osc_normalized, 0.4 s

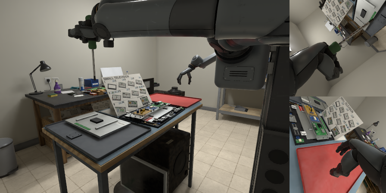R 472 -513 183, 0 0 -100, 84 55 0, 63, tips 16 7 123, 27 86 125, 6 86 125, -16 86 121. L 512 494 454, 88 45 -12, -44 89 13, 0, tips 23 -35 95, 24 -40 69, 6 -38 66, -13 -38 59. Base. Camera 16 820 370, 54 -82 -22, -84 -55 -1

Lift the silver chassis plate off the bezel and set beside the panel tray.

[0.000, 0.000, 0.000, 0.000, 0.000, 0.000, -0.29, 0.000, 0.000, 0.000, 0.000, 0.000, 0.000, 0.000, 0.000, 0.000, 0.000, 0.000, 0.000, 0.000, -0.004, -0.003, 0.000, 0.000, 0.000, 1.00, 0.000, 0.000, 0.000, 0.000, 0.000, 0.000, 0.000, 0.000, 0.000, 0.000, 0.000, 0.000, 0.000, 0.000, 0.287]
